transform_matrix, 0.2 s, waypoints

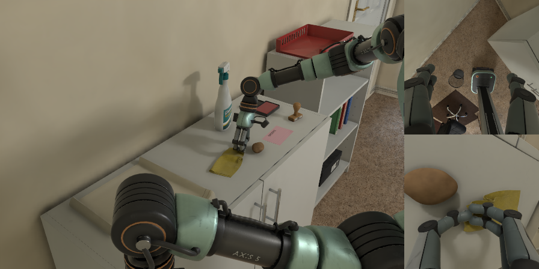R 377 -555 15, 19 32 -93, 48 79 38, 0, tips 0 -8 130, 12 4 132, -12 2 131. L 656 237 247, 0 0 -100, 0 -100 0, 126, tips 0 75 145, 12 -74 147, -12 -74 147. Camera 624 555 778, -8 -85 -52, -99 10 0
right matrix: -0.858 0.478 0.190 0.377 0.514 0.794 0.325 -0.555 0.004 0.376 -0.926 0.015; gripper: 0.000; thumb: 0.000 -0.008 0.130; index: 0.012 0.004 0.132; middle: -0.012 0.002 0.131
left matrix: 1.000 -0.001 -0.002 0.656 -0.001 -1.000 0.003 0.237 -0.002 -0.003 -1.000 0.247; gripper: 0.126; thumb: 0.000 0.075 0.145; index: 0.012 -0.074 0.147; middle: -0.012 -0.074 0.147

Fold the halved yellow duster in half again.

right matrix: -0.856 0.481 0.191 0.387 0.517 0.791 0.326 -0.556 0.006 0.378 -0.926 0.040; thumb: 0.000 -0.003 0.128; index: 0.012 -0.001 0.130; middle: -0.012 -0.002 0.129
left matrix: 1.000 -0.001 -0.001 0.657 -0.001 -1.000 0.002 0.237 -0.001 -0.002 -1.000 0.247
